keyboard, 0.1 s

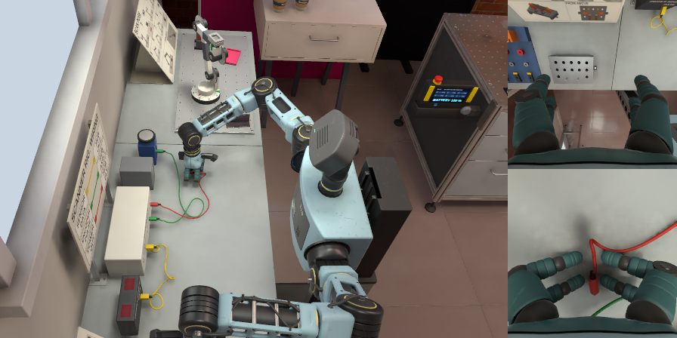R -101 1363 1108, 9 100 -1, -13 0 -99, 20, tips 19 -19 109, 19 18 109, -19 18 109, -19 -18 109. L -26 971 314, 0 100 0, -6 0 100, 112, tips 19 66 131, 19 -66 131, -19 -66 131, -19 66 131. Base. Camera 1358, 7 76 65, 100 -9 0

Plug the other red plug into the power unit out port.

R> x8 index 0 -1 0
